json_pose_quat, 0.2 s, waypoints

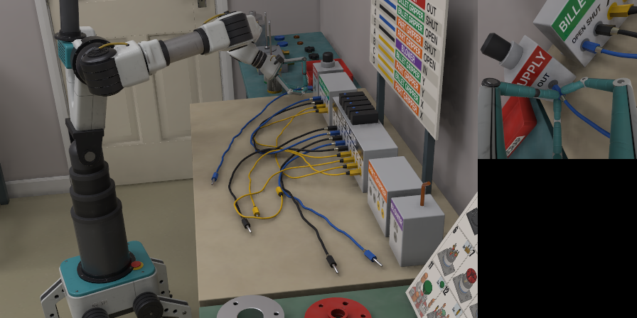R 806 4 42, 75 -36 -55, -58 4 -81, 8, tips 0 -2 161, 13 7 166, -12 7 166. Base. Camera -251 -1905 877, 33 83 -45, 91 -40 -6
{"arm": {"position": [0.806, 0.004, 0.042], "rotation": [0.207, -0.546, 0.691, -0.426], "gripper": 0.008, "thumb": [0.000, -0.002, 0.161], "index": [0.013, 0.007, 0.166], "middle": [-0.012, 0.007, 0.166]}, "base": [0.000, 0.000, 0.000]}

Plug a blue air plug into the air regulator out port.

{"arm": {"position": [0.822, -0.002, 0.043], "rotation": [0.211, -0.541, 0.695, -0.424], "gripper": 0.005, "thumb": [0.000, 0.003, 0.160], "index": [-0.011, -0.003, 0.149], "middle": [0.010, -0.005, 0.150]}, "base": [0.000, 0.001, 0.000]}
